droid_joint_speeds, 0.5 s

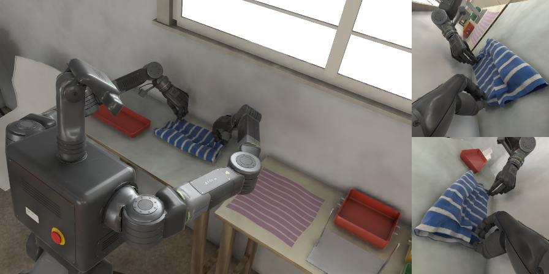R joints 93 18 -87 48 115 -56 -68, 685 -58 802, 21 3 -98, 10 99 5, 16, tips 15 31 125, 24 63 125, 6 62 125, -10 40 67, -21 39 60. L joints 82 25 -56 50 95 -72 -76, 685 159 816, 24 -5 -97, -6 100 -7, 0, tips 18 -42 125, 25 -52 126, 6 -47 125, -11 -43 56, -22 -42 50. Torso joints 179. Base. Camera -319 -608 1757, 65 41 -64, 58 -81 7

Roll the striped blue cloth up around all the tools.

[-0.01, -0.05, 0.01, -0.08, 0.00, -0.01, -0.03, 0.71, 0.000, -0.006, 0.000, 0.000, 0.006, 0.000, 0.000, 0.006, 0.000, 0.000, 0.000, 0.000, 0.000, 0.000, 0.000, 0.00, 0.00, 0.00, 0.00, 0.00, 0.00, 0.00, 1.00, 0.000, 0.000, 0.000, 0.000, 0.000, 0.000, 0.000, 0.000, 0.000, 0.000, 0.000, 0.000, 0.000, 0.000, 0.000, 0.000, 0.000, 0.000, 0.000]
